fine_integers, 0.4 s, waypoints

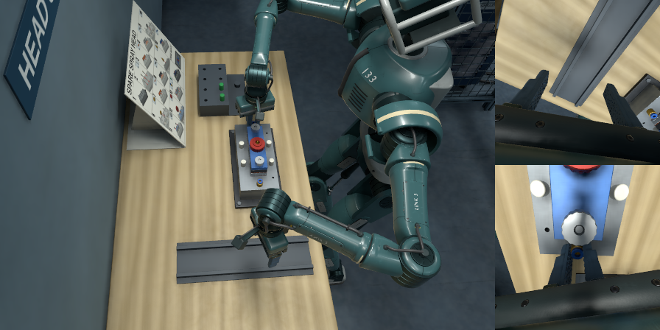R 398 -21 90, 0 1 -100, 93 36 0, 16. L 368 436 172, 0 0 -100, 40 -92 0, 80. Base. Camera 452 875 1179, -3 -56 -83, -100 -2 5
39819,-2122,9020,-17693,-25856,-156,1637,36849,43587,17172,-30769,-6341,-62,7993,0,0,0

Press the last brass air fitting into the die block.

39816,-2121,8361,-17700,-25855,-153,15,36882,43576,17183,-30769,-6339,-60,7993,5,0,0
